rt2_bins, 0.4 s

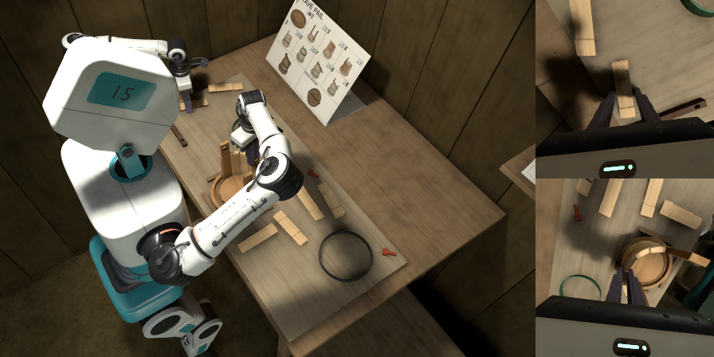R 421 32 135, -1 1 -100, -97 -23 1, 11. L 386 448 26, -1 0 -100, -27 -96 0, 46. Base. Camera 2 -705 1299, 30 47 -83, 84 -54 0

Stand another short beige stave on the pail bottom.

0 128 128 125 128 128 128 255 128 128 128 128 128 128 255 128 128 128
